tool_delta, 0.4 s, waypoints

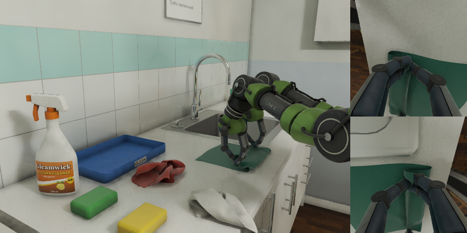R 308 348 1013, 17 98 -11, 87 -20 -45, 0, tips 0 -4 146, 12 4 147, -12 4 146. L 202 348 849, 17 98 -10, -82 20 53, 0, tips 0 3 145, 12 -3 147, -12 -4 147. Base. Camera 381, 0 24 97, 100 -1 0

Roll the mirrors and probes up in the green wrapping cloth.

R503497503499501500501t500526484i500480489m500482491 L504503504501500499500t500476485i500519490m500520490
